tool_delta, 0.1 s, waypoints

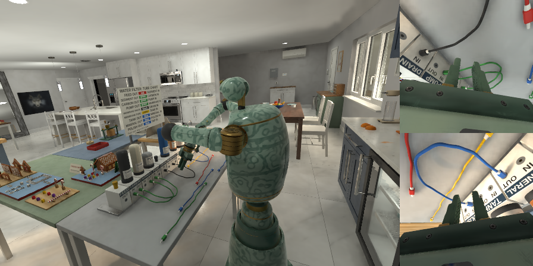R -77 527 1429, -27 88 39, -93 -13 -36, 24. L -172 542 1126, -45 89 -11, 46 13 -88, 24. Base. Camera 654, -2 27 96, 100 8 0

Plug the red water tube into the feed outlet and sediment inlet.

R496471503510498512500 L515514496490497486500 B500500500
